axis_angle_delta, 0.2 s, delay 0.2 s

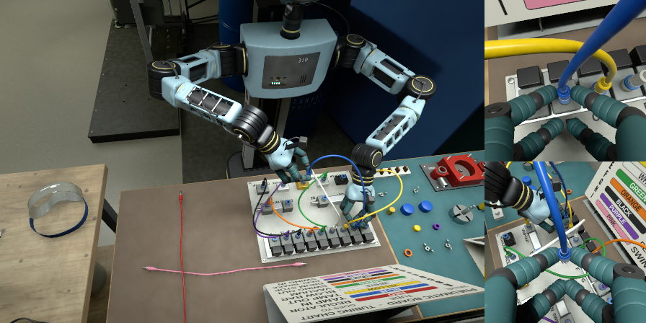R 550 -79 1132, 30 64 -71, 90 -43 -1, 5, tips 19 -11 130, 19 10 130, -19 5 130, -19 -4 130. L 625 120 929, 58 -10 -81, -22 -98 -3, 11, tips 19 12 130, 19 -15 131, -19 -9 130, -19 9 130. Base. Camera 932 -323 1786, -56 11 -82, 16 99 3

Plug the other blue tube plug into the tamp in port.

right position: 0.0 0.0 0.0; gripper: 0.0; thumb: 0.0 2.2 -1.1; index: 0.0 -3.7 -2.6; middle: 0.0 -3.2 -2.4; ring: 0.0 3.1 -2.4
left position: -0.4 0.1 0.6; gripper: 1.2; thumb: 0.0 0.1 -0.1; index: 0.0 0.0 0.0; middle: 0.0 -0.1 -0.1; ring: 0.0 0.1 -0.1
base: 0.0 0.0 0.0
